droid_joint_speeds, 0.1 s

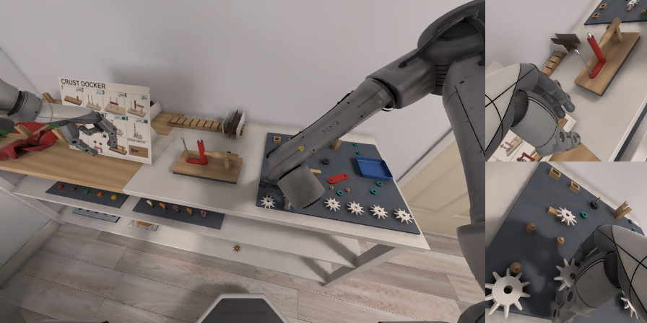R joints 105 43 -116 131 -125 78 -36, 461 -159 18, 0 0 -100, 90 -44 0, 12, tips 16 28 122, 19 65 123, 7 47 73, -11 44 65. L joints 120 107 -130 107 -55 43 144, 511 407 204, 0 0 -100, -78 62 0, 30, tips 15 -28 135, 26 -74 136, 7 -74 135, -11 -44 71. Torso joints 632. Base. Head 0 46. Camera 135 2 532, 70 0 -72, 0 -100 0

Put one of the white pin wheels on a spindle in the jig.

[0.00, 0.00, 0.00, 0.00, 0.00, 0.00, 0.00, 0.90, 0.000, 0.000, 0.000, 0.000, 0.000, 0.000, 0.000, 0.000, 0.000, 0.000, 0.000, 0.000, 0.00, 0.00, 0.00, 0.00, 0.00, 0.00, 0.00, 0.71, 0.000, 0.000, 0.000, 0.000, 0.000, 0.000, 0.000, 0.000, 0.000, 0.000, 0.000, 0.000, 0.000, 0.000, 0.000, 0.00, 0.00, 0.00]
